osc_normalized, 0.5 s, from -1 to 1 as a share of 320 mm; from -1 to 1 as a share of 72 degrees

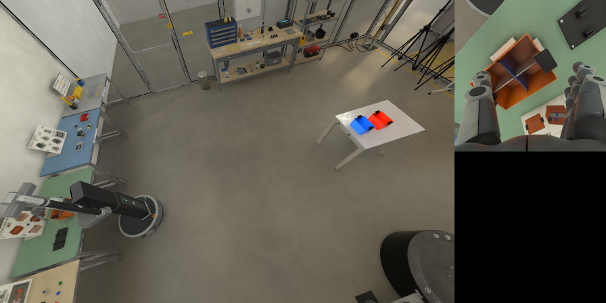R 470 -291 964, 3 4 -100, 87 49 4, 152, tips 0 -93 176, 30 91 178, 0 91 178, -30 91 178. Base. Camera -1052 1201 2584, -24 -44 -86, -79 60 -9

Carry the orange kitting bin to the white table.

[-0.026, -0.065, -0.019, -0.005, 0.014, -0.281, -1.00, 0.000, 0.000, 0.000, 0.000, 0.000, 0.000, 0.000, 0.000, 0.000, 0.000, 0.000, 0.000, 0.000, 0.000, 0.000]
